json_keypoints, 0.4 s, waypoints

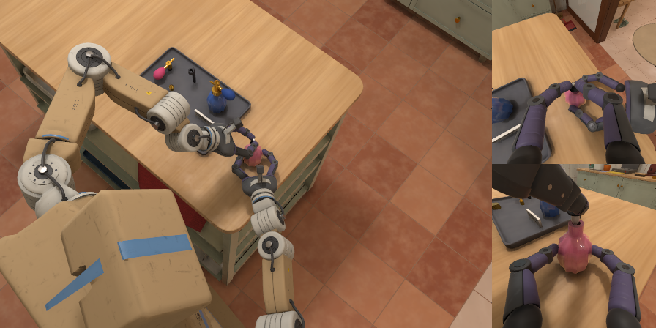R 494 182 38, 51 79 -34, 84 -55 0, 47, tips 0 -31 145, 0 33 146. L 492 190 112, 73 -24 -64, -31 -95 0, 5, tips 0 10 146, 0 -11 146. Base. Camera 44 -207 1298, 30 27 -91, 75 -66 5
{"right": {"points": [432.1, 87.0, 78.0, 465.5, 200.2, 37.8, 521.9, 163.4, 37.5], "thumb": [0.0, -31.1, 145.5], "index": [0.0, 32.8, 146.2]}, "left": {"points": [404.7, 218.1, 189.1, 488.5, 178.0, 112.0, 496.0, 201.5, 112.0], "thumb": [0.0, 10.3, 145.7], "index": [0.0, -11.0, 146.3]}, "base": [0.0, 0.0, 0.000]}

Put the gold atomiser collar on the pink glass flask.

{"right": {"points": [433.0, 86.6, 78.2, 471.4, 196.0, 37.2, 516.4, 167.2, 37.3], "thumb": [0.0, -14.9, 140.9], "index": [0.0, 8.0, 139.3]}, "left": {"points": [382.9, 280.8, 207.7, 460.5, 233.7, 124.3, 472.2, 288.5, 123.2], "thumb": [0.0, 26.7, 145.6], "index": [0.0, -26.2, 146.2]}, "base": [0.2, -0.6, 0.000]}
